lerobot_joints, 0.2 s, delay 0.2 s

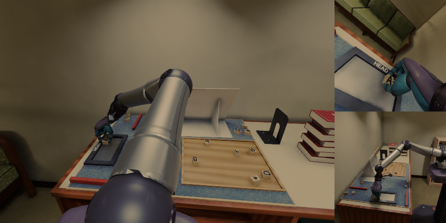R joints 7 78 56 66 -27 43 -64, 595 315 43, 0 0 -100, -2 100 0, 14, tips 15 26 124, 15 66 126, 7 45 62, -10 42 56, -22 41 51. Torso joints 722. Base. Camera -75 -59 544, 89 8 -44, 9 -100 -1
{"j1.pos": 6.9, "j2.pos": 77.6, "j3.pos": 56.4, "j4.pos": 65.6, "j5.pos": -26.8, "j6.pos": 42.9, "j7.pos": -63.8, "grip.pos": 15, "thumb_x.pos": 15.3, "thumb_y.pos": 26.5, "thumb_z.pos": 124.4, "index_x.pos": 14.8, "index_y.pos": 66.2, "index_z.pos": 125.5, "middle_x.pos": 6.9, "middle_y.pos": 45.0, "middle_z.pos": 62.4, "ring_x.pos": -10.5, "ring_y.pos": 42.2, "ring_z.pos": 56.2, "little_x.pos": -21.8, "little_y.pos": 41.4, "little_z.pos": 50.9, "t1.pos": 722.1, "forward.pos": 0.0, "left.pos": 0.0, "turn_left.pos": 0.0}

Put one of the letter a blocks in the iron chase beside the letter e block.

{"j1.pos": 6.5, "j2.pos": 77.8, "j3.pos": 56.4, "j4.pos": 64.7, "j5.pos": -26.7, "j6.pos": 43.3, "j7.pos": -63.9, "grip.pos": 0, "thumb_x.pos": 16.3, "thumb_y.pos": 39.2, "thumb_z.pos": 121.4, "index_x.pos": 17.4, "index_y.pos": 52.9, "index_z.pos": 122.1, "middle_x.pos": 6.9, "middle_y.pos": 45.1, "middle_z.pos": 62.3, "ring_x.pos": -10.7, "ring_y.pos": 42.5, "ring_z.pos": 55.9, "little_x.pos": -21.1, "little_y.pos": 40.6, "little_z.pos": 51.5, "t1.pos": 722.1, "forward.pos": -0.1, "left.pos": 0.0, "turn_left.pos": 0.0}
